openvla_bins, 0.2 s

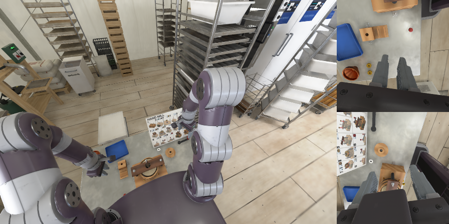R 103 124 699, 0 68 73, 68 53 -50, 68. L -357 335 635, 1 68 73, 7 73 -68, 21. Base. Camera 987, 0 -68 -73

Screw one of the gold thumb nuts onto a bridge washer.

128 128 128 128 128 128 185 102 140 127 129 130 130 57 128 128 128
